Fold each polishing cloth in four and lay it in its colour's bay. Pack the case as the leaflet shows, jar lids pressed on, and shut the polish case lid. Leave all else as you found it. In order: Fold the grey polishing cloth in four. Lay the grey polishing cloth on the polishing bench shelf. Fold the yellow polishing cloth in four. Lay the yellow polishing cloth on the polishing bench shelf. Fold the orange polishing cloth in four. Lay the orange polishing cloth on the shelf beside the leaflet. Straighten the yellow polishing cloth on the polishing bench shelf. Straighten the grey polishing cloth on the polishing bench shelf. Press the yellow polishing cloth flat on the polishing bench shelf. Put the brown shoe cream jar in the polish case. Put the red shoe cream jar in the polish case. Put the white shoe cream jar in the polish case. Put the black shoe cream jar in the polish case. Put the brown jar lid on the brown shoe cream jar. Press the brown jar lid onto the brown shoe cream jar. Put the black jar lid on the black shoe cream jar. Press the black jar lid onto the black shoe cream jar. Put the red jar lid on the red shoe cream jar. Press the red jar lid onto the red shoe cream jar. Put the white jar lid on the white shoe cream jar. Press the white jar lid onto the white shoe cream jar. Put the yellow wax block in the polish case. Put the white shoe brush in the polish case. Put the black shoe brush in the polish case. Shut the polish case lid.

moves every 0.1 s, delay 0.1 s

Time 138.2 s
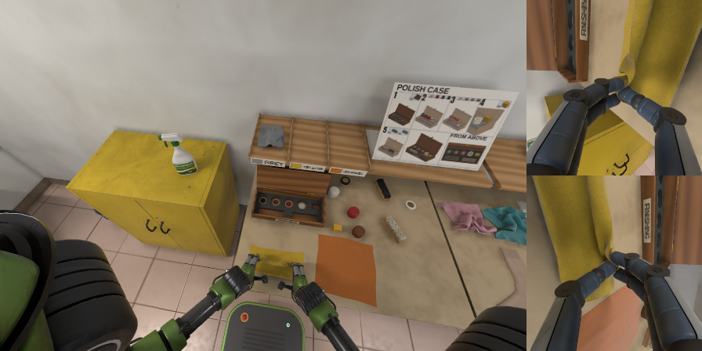C553 R535733305498561579512422561000t500494646i512504648m488505647e577648205 L493733315525561575494578438000t500515644i512503645m488502645e424649229

R502503510 L502503510
R502503512 L501504512
R502503512 L501504512
R502504512 L501504512499499500500
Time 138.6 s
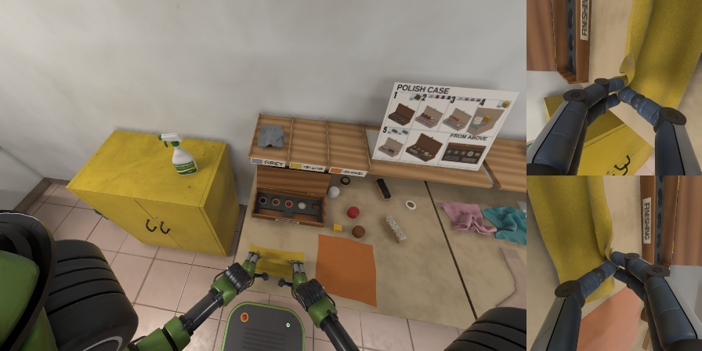C553 R536734308498561579512422561000t500494646i512504648m488505647e575649206 L493734317525561575494578438000t500515644i512503645m488502645e426650230

R502504512499501500500 L501504512498499500500
R502505511498502501500 L501505511497499500500
R502506511496502501500 L502505511496498500500
R501506511496502502500 L502506511496498500500
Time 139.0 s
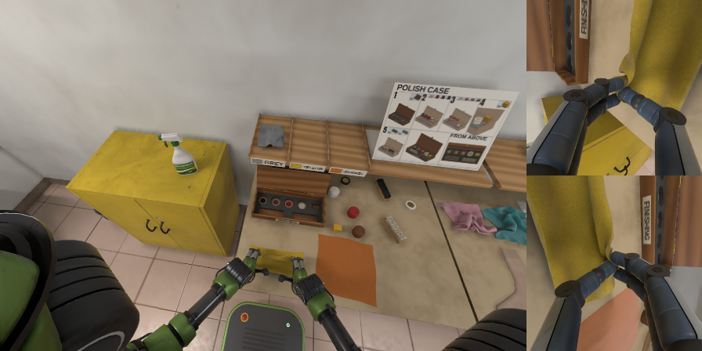C553 R536736312498562579513422562000t500494646i512504648m488505647e572650208 L494736321525562574495577437000t500515644i512503645m488502645e430652231

R501507510495503502500 L501506510495497500500
R500506507494504502500 L501506507493496500500
R500506504492505503500 L501505504492495500500
R500506501491505503500 L501506502490494499500
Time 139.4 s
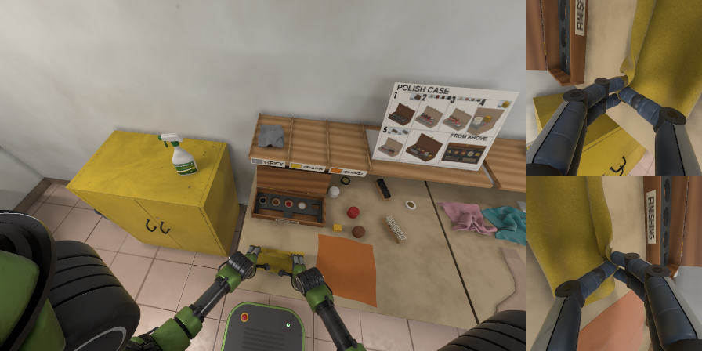C553 R537738315499566575516426565000t500494646i512504648m488505647e568652212 L494738325523566571497574432000t500515644i512503645m488502645e434653234

R500505500490506504500 L501505501489494499500
R500505499489506504500 L500505499489494499500
R500504499489507504500 L501505499489494500500
R499504499489507504500 L500505498488493500500
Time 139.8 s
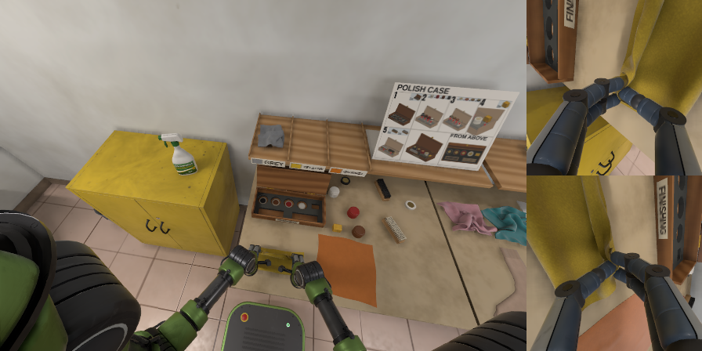C553 R537740315501572569522433571000t500494646i512504648m488505647e566653215 L494740325519573566501567425000t500515644i512503645m488502645e438654237

R499504498489507503500 L500504498488493500500
R499504498489507503500 L500503498488493500500
R500503497489507503500 L500503498489493500500
R500502497490507503500 L500502497489493500500
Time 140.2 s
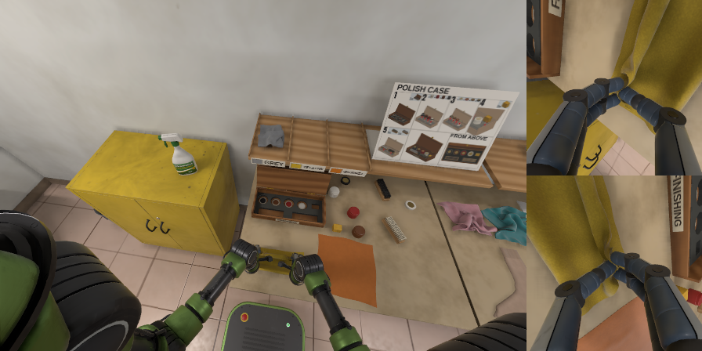C553 R537742315503581558532444577000t500494646i512504648m488505647e564654220 L494742324514582556508555417000t500515644i512503645m488502645e441655241

R499502497490508504500 L500503496489492500500
R499502497490508504500 L500502496489492500500
R499502497489508503500 L500502497489492500500
R499502497489507503500 L500502497489493500500
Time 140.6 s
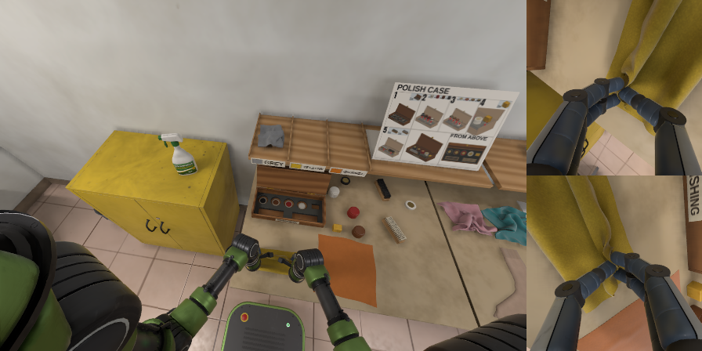C553 R536743314504588548541455579000t500494646i512504648m488505647e562655223 L494743323510588546516545412000t500515644i512503645m488502645e443655244

R499503496489507503500 L500503497489493500500
R500502497490507503500 L500502497489493500500
R500502497490507503500 L500502496489493499500
R500501498491506503500 L500502497491494499500
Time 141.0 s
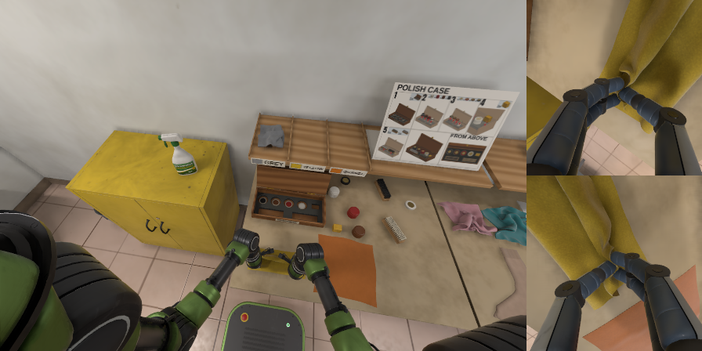C553 R536744312504593537548466581000t500494646i512504648m488505647e561656228 L494744322507593536523534409000t500515644i512503645m488502645e446656248

R499501498493505503500 L500501497493495500500
hold
L500499499498498500500
R500500499499501500500
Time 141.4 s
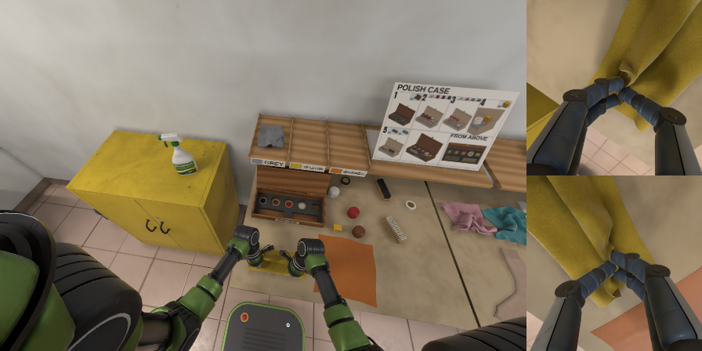C553 R536744312504596529554474580000t500494646i512504648m488505647e560656231 L494744321505596528528526408000t500515644i512503645m488502645e448656251

hold
hold
hold
R501499501500501500500t500507496i500494497m500494497 L498500501499499500500t500495498i500502498m500502499
